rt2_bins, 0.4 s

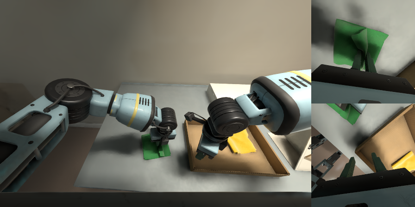R 329 -174 153, 0 0 -100, 86 -50 0, 50. L 414 -21 24, 0 11 -99, 19 -98 -11, 13. Base. Head 0 46. Camera 162 0 577, 70 0 -72, 0 -100 0

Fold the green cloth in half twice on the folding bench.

0 128 128 128 128 128 128 140 130 119 128 118 128 128 140 128 128 128 128 128
